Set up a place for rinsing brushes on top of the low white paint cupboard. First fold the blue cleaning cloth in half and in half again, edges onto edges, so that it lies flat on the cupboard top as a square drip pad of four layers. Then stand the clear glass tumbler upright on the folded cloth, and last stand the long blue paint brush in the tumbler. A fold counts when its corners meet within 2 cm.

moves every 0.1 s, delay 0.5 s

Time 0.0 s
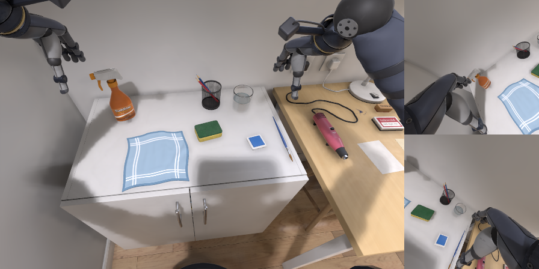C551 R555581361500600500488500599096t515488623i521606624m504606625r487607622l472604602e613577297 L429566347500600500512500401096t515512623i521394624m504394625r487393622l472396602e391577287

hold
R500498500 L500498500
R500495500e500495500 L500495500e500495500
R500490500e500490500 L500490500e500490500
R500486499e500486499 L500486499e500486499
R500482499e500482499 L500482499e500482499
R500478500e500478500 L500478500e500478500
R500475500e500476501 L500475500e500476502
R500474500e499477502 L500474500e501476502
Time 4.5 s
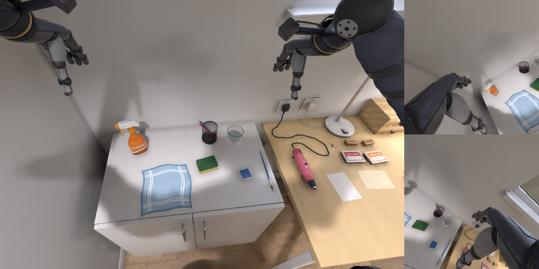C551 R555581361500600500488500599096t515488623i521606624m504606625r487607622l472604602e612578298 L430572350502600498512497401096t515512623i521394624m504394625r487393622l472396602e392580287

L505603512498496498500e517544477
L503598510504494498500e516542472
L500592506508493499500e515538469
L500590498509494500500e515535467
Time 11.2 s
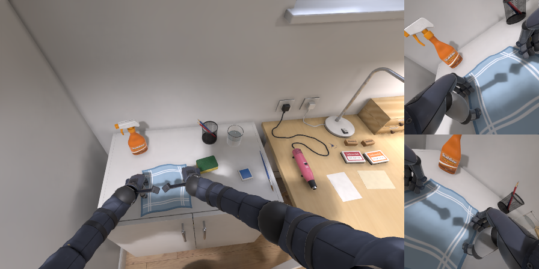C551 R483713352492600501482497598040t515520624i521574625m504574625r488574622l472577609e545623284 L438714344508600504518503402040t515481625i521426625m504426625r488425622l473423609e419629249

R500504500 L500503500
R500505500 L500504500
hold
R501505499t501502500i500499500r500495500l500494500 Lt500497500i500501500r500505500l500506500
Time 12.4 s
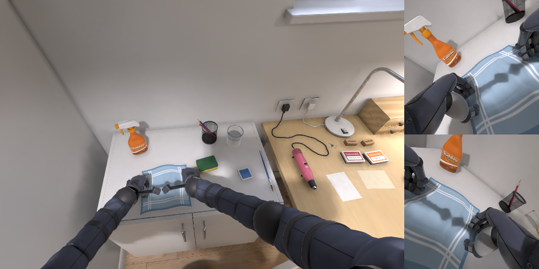C551 R483716352492600502482497598020t516534621i521566624m504570624r488569622l472571609e542623284 L439716344508600504518503402019t516466622i521433624m504429624r488430622l472429609e420630250

R502506497t500503500m500497501r500497500l500497500 L500504496t500497500i500503500m500503501r500503500l500503500
R502506496499501500500t500504499i500497499m500497501r500496500l500496500 L500505496r500503500l500503500
R502506495t500504499i500497499 L500505496t500497500i500503500m500502501r500503500l500503500
R503506495t500504499i500496499m500499501r500496500l500497500 L500506495t500496499i500504499m500502501r500503500l500503500
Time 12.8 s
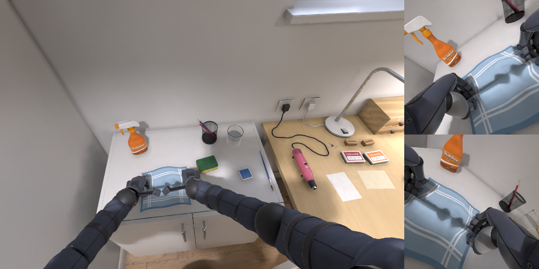C551 R483716351492600502482496598006t517541620i521560623m504564623r488564622l472566609e543624284 L439716343508600505517504402004t516457620i521440623m505436623r488435622l472433609e421630249

R503506495t500504499m500499501 L500506495r500503500
Rt500504499i500495499l501498500 L500506495t500495498i500505499m500502501r500503500l500502500
Rt500505499m500499501r500498500 L499506496499499500500
Ri499494499m500499501r500498500l500498500 Lr500502500l500502500
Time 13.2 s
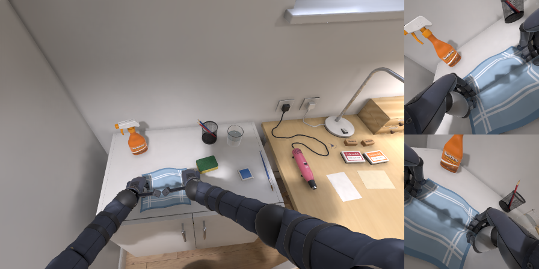C551 R482716351492600503483496598000t517544620i521558623m505559623r488561622l472562609e543624283 L439716343508600505517504402000t517456620i521441624m505440623r488439622l472437609e421630249

Rt500506498m500498501r500498500 Lt500494498i499506498m500501501r500502500
Ri500493498r500498500l500498500 L499507497
Rt500507497m500498500r500498500l500498500 Lt500493498m500501501
Ri500493498r500498500 Li500506498l501501500
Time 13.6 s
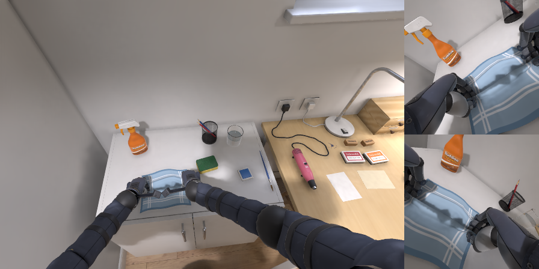C551 R483716350492600503483496598000t517544620i521558624m505558623r488558622l473560609e543624283 L439716342507600506518504402000t516456620i521442624m505442623r488442622l472440609e421630248

Lm500501500
Li500507498m500502500r500501500l500501500
Rt500508497
R503504498i499493497l500499500 L499504497t501493497
R503500498m500498500 L499500497498500500500l500501500
R503496499r500499500 L498496498498500500500i500508498
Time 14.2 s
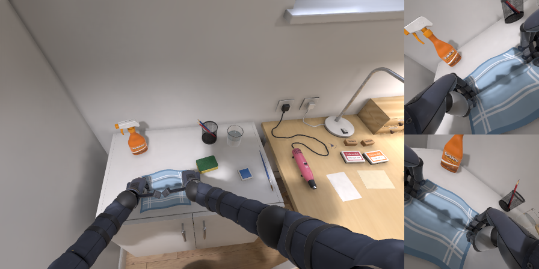C551 R483716350491600503483496598000t516544621i521557624m505556623r488555622l472557609e543624283 L439716342507600506518505402000t516455621i521442624m505443623r488444622l473442609e421631248

R502491500i500492498 L498491499t500492497r500501500
R501489500499500500500 L499489499499500500500m500502500
R501489499 L500490499t500491497i499508497l500501500
R501492500t501509497i500492497m500498500 L500493500m500503500r500501500
Rr500499500l500499500 Li499509497
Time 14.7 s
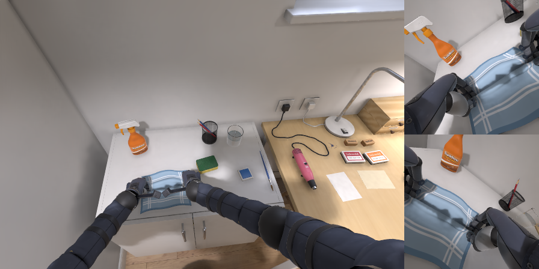C551 R483715349492600502483497598000t516545621i520558624m505556623r488554622l472556609e546625282 L439715341508600505518503402000t516455621i521442625m505443623r488445622l472443609e420630246

Ri499491497m500497499 Lt500490496r500501500l500501500
Rt500509496 Lm500503499r500501500
Rt500510496m500497499r500499500l501499500
Li499510497l501501500
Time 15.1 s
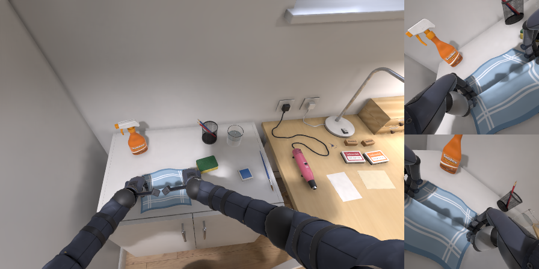C551 R484711349492600501483498599000t516544621i521557625m505556624r488554622l472556609e550625282 L439711341508600504518502402000t516455622i521442625m505444624r488446622l472444609e418630245

R501497501 L499497501
R500491504502499500500i500490497m500497499 L499491505502500500500t501489496m500503499r500501500
R500485509504499501500 L499484509504500501500l500501500
R500480512506500501500r500499500l500499500 L500479511506500501500i500510496
R499476515507500501500t501511496i499490496m500497499 L500476514507500501500t501488495i500511496r500501500
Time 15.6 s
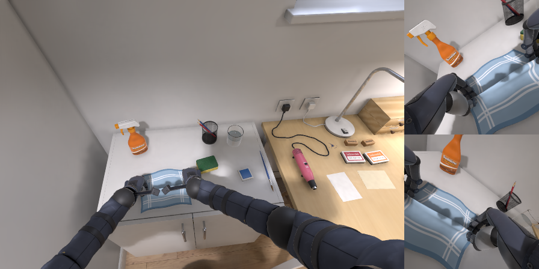C551 R484711349492600501483498599000t516545622i520557625m504555624r488552622l472554609e550625282 L439711341508600503518502402000t516455622i521442625m504445624r488447622l472445609e418630245

R500475517506500501500 L500475518507500501500
R500476521506500501500 L500476521506500501500
R500478523506500501500m500496498e503494511 L501478523506500501500
R500481524506500501500t501511495e502493512 L501480524506500501500
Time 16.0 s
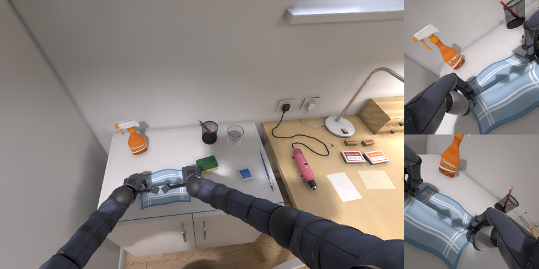C551 R484706352491599505482494598000t516544622i521557625m504554624r488552622l473554609e553625282 L439706344507599508518506402000t516455622i521442626m504445624r488448622l473446609e417630244

R500483523506500501500i500489496 L501483524505500501500
R500487519505500501500 L500487520504500501500
R500490515503500501500 L500490515504500501500
R500494509502500501500 L500494509
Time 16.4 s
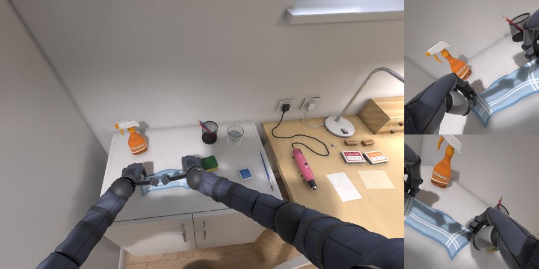C551 R483696359490599513482485597000t516545622i521557625m504554624r488551622l473553609e555624285 L439696351506598516518515403000t517455622i522442626m504445624r488449622l473447609e417629246

R500497504 L500497503501500500500
L500499500
hold
hold
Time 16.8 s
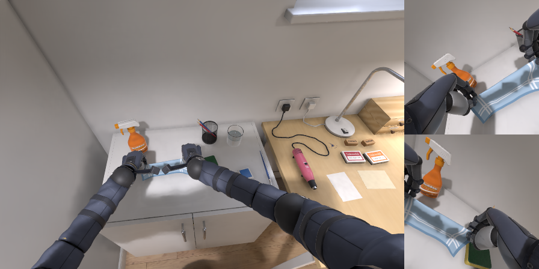C551 R483688370488597522483476596000t517545622i522557625m504553624r488551622l473553609e554621289 L439688362504597524517523404000t517455622i522442626m504445624r488449622l473447609e419628252

hold
hold
hold
hold
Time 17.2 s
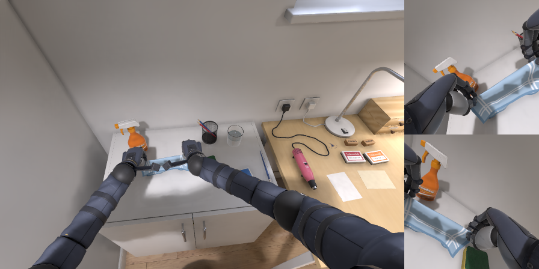C551 R483687372487596523483475595000t517545622i522557625m504553624r488551622l473553609e554621290 L439687364504597526517525405000t517455622i522442626m504445624r488449622l473447609e419628252

hold
hold
hold
hold
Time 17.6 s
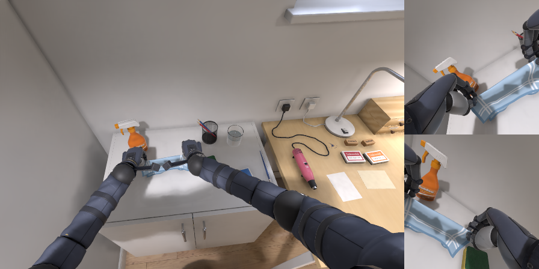C551 R483687372487596523483475595000t517545622i522557625m504553624r488551622l473553609e554621290 L439687364504597526517525405000t517455622i522442626m504445624r488449622l473447609e419628252

hold
R499503494498500499500 L500504494498500500500
R498507488495500499500 L499507488495500499500
R498508483493500499500 L499509483493500498500e489497496
R498508480492500498500 L499508481492500498500
R499508479491500498500 L498507480491500499500
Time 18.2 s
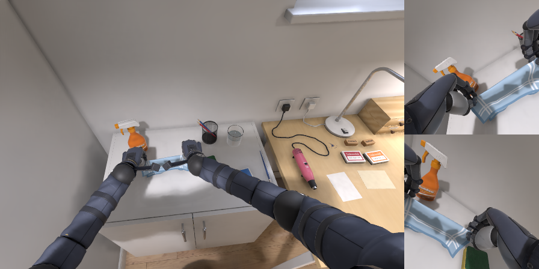C551 R483687372487596523483475595000t517545622i522557625m504553624r488551622l473553609e554621290 L439687363504597526517525405000t517455622i522442626m504445624r488449622l473447609e419628252

R499506479491500499500 L499506480491500499500
R499504482492500499500 L499504482493500498500
R499503487494500499500 L500503486494500499500
R500502493497500499500 L499501492
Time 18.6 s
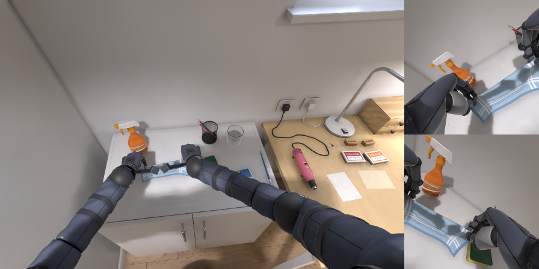C551 R483690364490598514482484597000t517545622i522557625m504553624r488551622l473553609e554622288 L438691356506598517518515403000t517455622i522442626m504445624r488449622l473447609e415628250

hold
hold
R500500500 L501500501
hold
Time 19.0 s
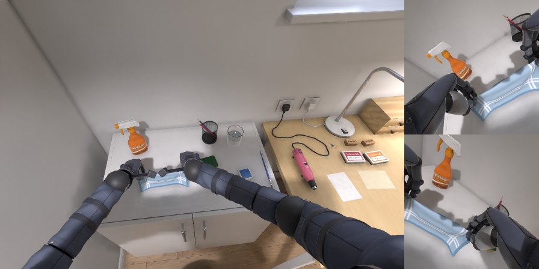C551 R482693356491600502482496598000t517545622i522557625m504553624r488551622l473553609e555623287 L438693348507600506518504402000t517455622i522442626m504445624r488449622l473447609e412627248

hold
hold
hold
hold
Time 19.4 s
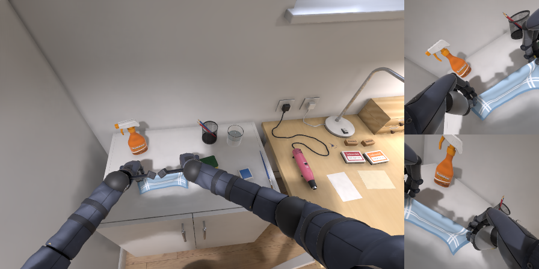C551 R482693356492600502482497598000t517545622i522557625m504553624r488551622l473553609e555623287 L438693348507600505518503402000t517455622i522442626m504445624r488449622l473447609e412627247

R500505501 L500505501
R500510502 L500511502500501499500
R500513503499500500500 L500513503
R499513505 L499513505500500500500
R499513507 L499513507
R499512507 L499513507
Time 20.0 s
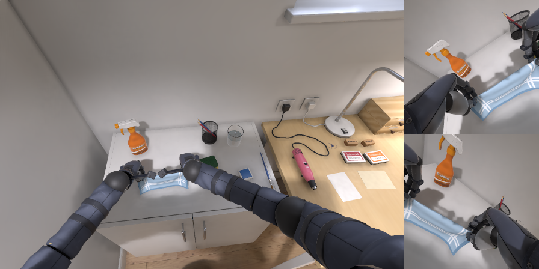C551 R482694356492600502482497598000t517545622i522557625m504553624r488551622l473553609e555623287 L438694348507600505518503402000t517455622i522442626m504445624r488449622l473447609e412627248

R499511507 L499511507
R499509505 L499509505
R500505503 L500505503
R500501501
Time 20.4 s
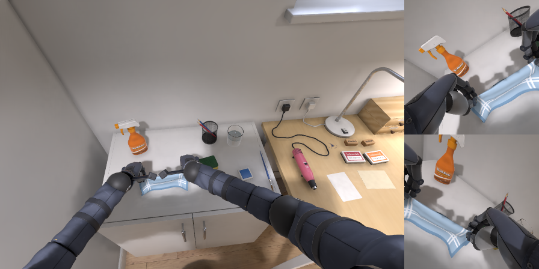C551 R482700358492600501482498598000t517545622i522557625m504553624r488551622l473553609e550622288 L438700350508600504517503402000t517455622i522442626m504445624r488449622l473447609e415627251

hold
hold
R501504495 L500504495
R501509491 L500509490
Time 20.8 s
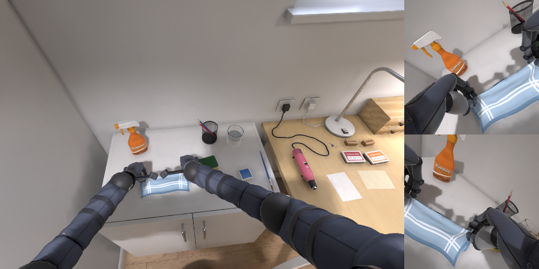C551 R482704360492600501482498598000t517545622i522557625m504553624r488551622l473553609e546621288 L437704352508600504518503402000t517455622i522442626m504445624r488449622l473447609e417627254

R502512488501501501500e503504494 L501511487
R502511486 L502511486
R503510485500500500500 L502509485500499501500
R503507484 L503508484
R504507483 L503507484
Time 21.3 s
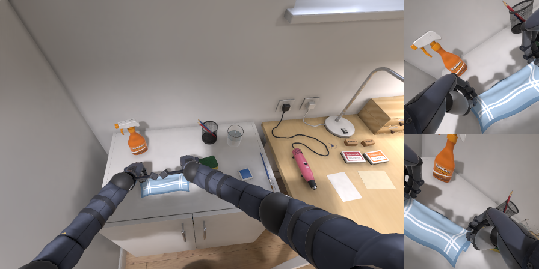C551 R482705359492600501482498598000t517545622i522557625m504553624r488551622l473553609e546622287 L437705351508600504517503402000t517455622i522442626m504445624r488449622l473447609e417628252

R503505484 L503505483
R502504485 L502504485
R502504487 L502504487
R502503493 L501502493
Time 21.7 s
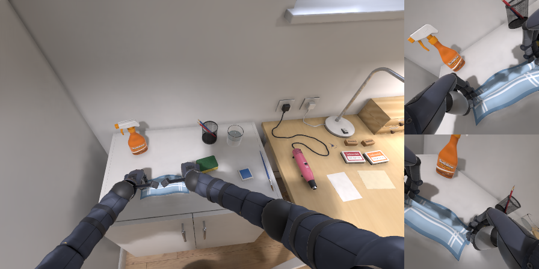C551 R482709353491600502483497598000t517545622i522557625m504553624r488551622l473553609e548624284 L438709345507600504518503402000t517455622i522442626m504445624r488449622l473447609e419630247

L501501498
R500500500
hold
Rm500498499 Lt500489495
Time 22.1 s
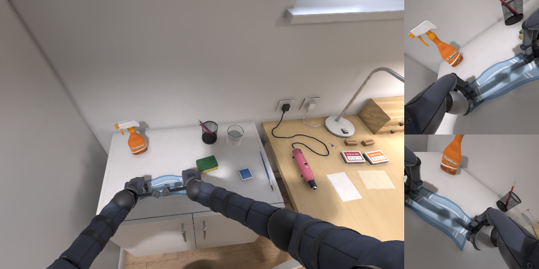C551 R484711347491600502483497598000t517545622i522557625m504553624r488551622l473553609e551626280 L439711339507600505518503402000t517455622i522442626m504445624r488449622l473447609e419631242

Rt500507498i499492498m500499500r500501500l500501500 L500499499t500493497i499508497m500502499r500498500l500499500
R500499500t499496501i499499499m500504501r500506500l500506500 Lt499504501i499502499m500497500r499494500l500494500
Rt498490502i499503500m500506501r500508500l500508500 L500499500t498510502i500498500m500495501r500492500l500495500
R500499500t498489502m500506501r500507500 Lt498512502i500497500m500494501r500492500l500492500
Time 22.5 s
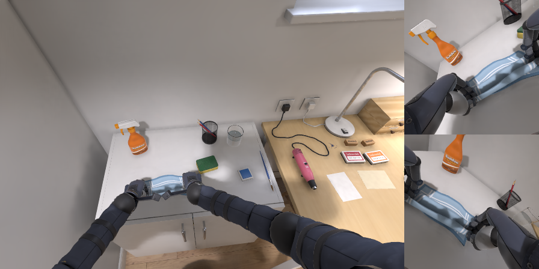C551 R484712345491600502483497598000t517545622i522557625m504553624r488551622l473553609e552627279 L440712337507600505518503402000t517455622i522442626m504445624r488449622l473447609e419631241

R500498500t499489501i500506500m500506500r500507500l500507500 L500498500t499511501i500494500m500494500r500493500l500493500
Rt500495500i500503500 Lt500505501i500496500m500497500r500496500
R500499500t500495500i500506500m500505500r500506500l500506500 L500499500t500505500i500495500m500495500r500495500l500494500
R500498500i500504500 L500497500i500496500r500496500
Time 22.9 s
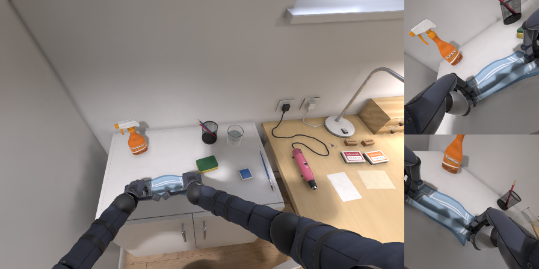C551 R484712345491600502483497598002t516540623i521557625m504557625r488556621l473558609e552627279 L440712337507600504518503402001t516459623i521443625m504443625r487443621l473442609e419631241

R500491500t500497500m500503500r500503500l500503500 L500491500e491497500
R500483500t500498500i500502500l500502500 L500484500499501499500t500502500e487496499
R500479500i500501500 L500479501l500499500e489496497
R500477501 L500477501e490496497
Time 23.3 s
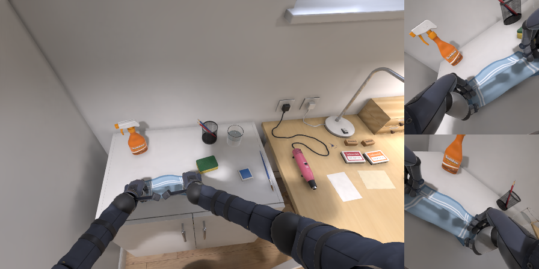C551 R484711345491600502483497598018t515531624i521563625m504563625r488564621l473566609e552627279 L440711337507600504518503402018t515470624i521437625m504437625r488436621l472434609e419631240

R500477503 L500477503
R500478505t500502500i500497500m500498500r500498500l500497500 L499478505t500497500i500503500m500502500r500502500l500503500
R498475508t501505499m500499500 L498475509t501495499i500502500m500501500
R498471511t500503500i500497500m500498500r500497500l500497500e506493513 L498470512t500497500i500502500m500503500r500503500l500503500
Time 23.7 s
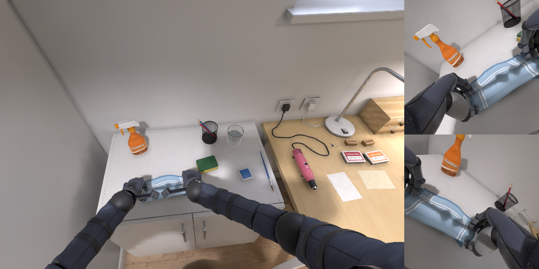C551 R484705345491600502483497598024t515528624i521566625m504566625r488567621l473569609e556627279 L440705337508600504518502402024t515473624i521434625m504434625r488433621l472431609e415630240

R498466513t500502500m501500500r500497500l500497500e506491516 L497465514t500498500m500501500r500503500l500503500
R498463513t501506499i500496499m500498500r500495500l500495500 L497463515t501494498i500504499m500502499r500505500l500505500
R497462514t500503500i500496500m500496500 L498462516t500497500i500505500m500505500
R497462514i500496500r500495500l500496500 L498462516r500505500l500504500
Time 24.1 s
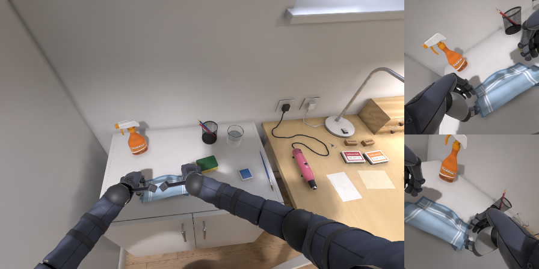C551 R484694347491600502483497598020t515529624i521564625m504565625r488565621l472567609e559626281 L439695339508600504518502402020t515470624i521436625m504435625r488435621l472433609e411628240

R497462514t499501501i500496500m500496500l500497500 L498463515i500503500
R498465513t500502500i500496500m500496500r500497500l500497500 L498465514t500498501i500504500m500504500r500503500l500503500
R498472510t500503500m500496500e499490513 L498472511t500497500
R499481506m500499500 L498481507t500496500
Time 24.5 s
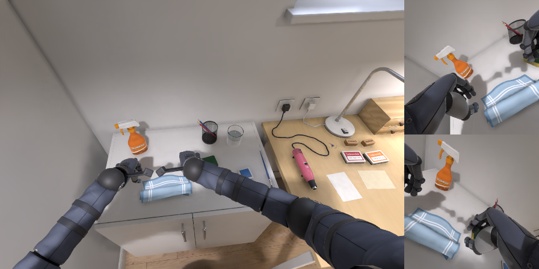C551 R483679353491600502483497598012t516535623i521560625m504563625r488560622l472562609e561622288 L438678346508600504518502402012t516465623i521439625m504438625r488440621l472438609e407625245

R499490503t501508498i500496499m500499500 L499490504t500495498i500502499
Rt500501500i500499500 Lt500498500i500501500
Rt500505498i500497499m500498499 Lt500497499i500502499m500501499
Rt499498501i500502500m500499500 Lt501493498i500504499m500502499
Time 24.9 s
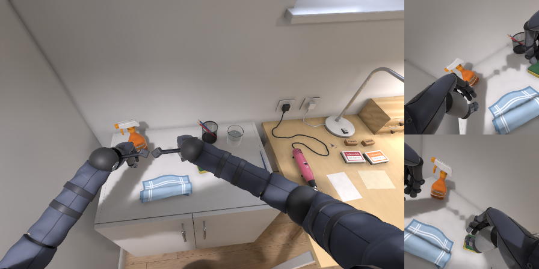C551 R482664358491600501483497598006t515536624i521556625m504557625r488556622l472558609e561618293 L437664351508600504518502402006t515465624i521444625m504443625r488444622l472442609e405622251

Rt500501500i500499500 Lt500502500i500499500m500499500
R500503500t501506498i500496499m500499500e500502501 L500503500t500499500i499500500m500500501e497501500
R500508500t501510497i500494498m500498499e500508501 L500508499t500494498i499503499m500501500e497507501
R501514500t500497501i500502500m500500501e500514500 L500514500t501491497i500505499m500503499e499514500
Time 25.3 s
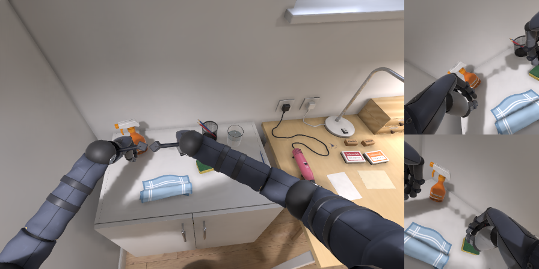C551 R481661359491600501483497598000t515540623i521554625m504556625r488556622l472558609e561617295 L437661353508600503518502402001t515461624i521446625m504444625r488444622l472442609e405622253

R500519500i500503501m500501501e500518500 L500519500i500504499e500518500
R500523500e499520499 L500523500t500505502i500498501m500499501e501520499
R500524500t500498501e499521499 L500524500m500498501e501521499
R500522500e500521500 L500521500e500521500
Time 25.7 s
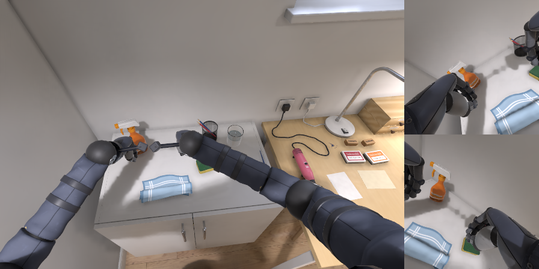C551 R481661359491600501483497598000t515543623i521553625m504555624r488556622l472558609e561617295 L437661353508600503517502402000t515458623i520446624m504445625r488444622l472442609e404621253

R500521500e500521500 L500521500e500521500
R500521500e500521500 L500521500e500521500
R500521500e500521500 L501521500e500521500
R500521500e500521500 L500521500e500521500
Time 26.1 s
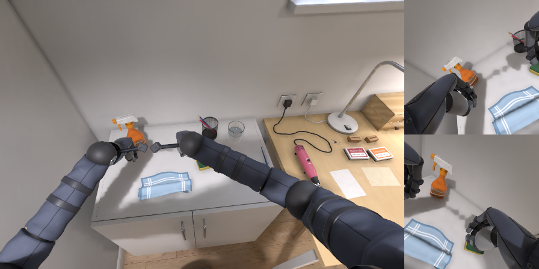C551 R481663359491600501483497598002t515539624i521556626m504556626r488556622l472558609e561617294 L437663352508600503518502402000t515460624i521445625m504446625r488444622l472442609e405622253

R500521500e500521500 L500520500e500521500
R500521500e500521500 L500520500e500521500
R500520500e500521500 L500520500e500521500
R501519500e500521500 L500520500e500521500
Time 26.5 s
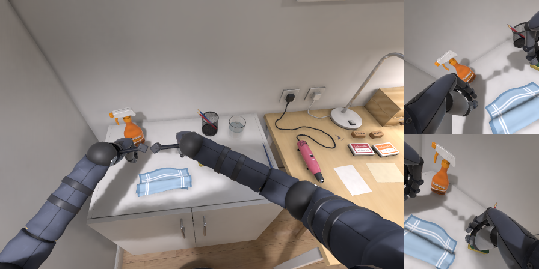C551 R481663359491600501483497598003t515538624i521556626m504556626r488556622l472558609e561617294 L437663352508600503518502402001t515461624i521445626m504445625r488444622l472442609e405622253

R500520499e500521500 L500521500e500521500
R500521499e500521500 L500520499e500521500
R500520500e500520500 L500520499e500521500
R500520500e500520500 L500520500e500520500
